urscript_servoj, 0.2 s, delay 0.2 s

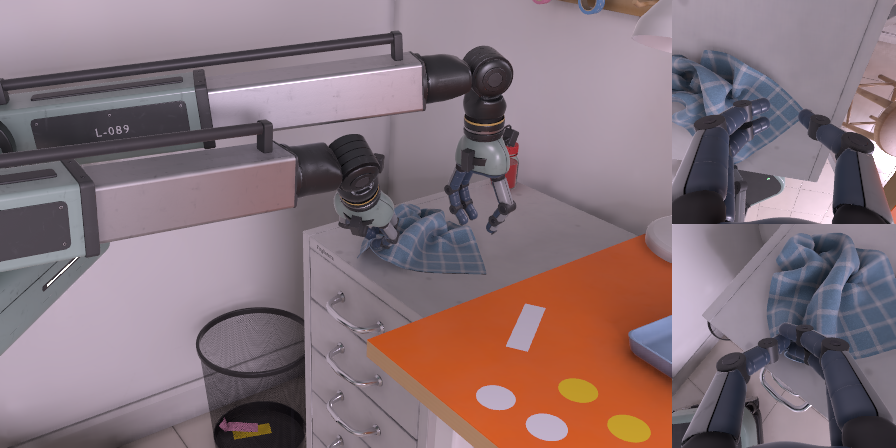R joints -43 87 230 33 -60 40, 530 433 704, 2 65 -76, 99 -10 -6, 0, tips 0 -2 143, 12 3 146, -12 11 145. L joints 22 95 274 -5 -90 120, 699 460 737, 4 10 -99, 80 -60 -3, 31, tips 0 25 145, 12 -23 146, -12 -23 146. Torso joints 415. Camera 700 -689 1271, -18 88 -44, 98 20 0
servoj([-0.7498, 1.5162, 0.230, 0.5685, -1.0444, 0.7059]) # right
rq_move(255) # right
set_thumb([0.000, -0.002, 0.143]) # right
set_index([0.012, 0.003, 0.146]) # right
set_middle([-0.012, 0.011, 0.145]) # right
servoj([0.3903, 1.6509, 0.274, -0.0835, -1.5752, 2.1010]) # left
rq_move(193) # left
set_thumb([0.000, 0.025, 0.145]) # left
set_index([0.012, -0.023, 0.146]) # left
set_middle([-0.012, -0.023, 0.146]) # left
set_torso([0.415])

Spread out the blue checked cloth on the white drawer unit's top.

servoj([-0.7506, 1.5148, 0.230, 0.5725, -1.0416, 0.7045]) # right
set_thumb([0.000, 0.003, 0.141]) # right
set_index([0.012, -0.004, 0.143]) # right
set_middle([-0.012, 0.006, 0.143]) # right
servoj([0.3912, 1.6426, 0.274, -0.0700, -1.5790, 2.0753]) # left
rq_move(186) # left
set_thumb([0.000, 0.027, 0.145]) # left
set_index([0.012, -0.025, 0.146]) # left
set_middle([-0.012, -0.025, 0.146]) # left
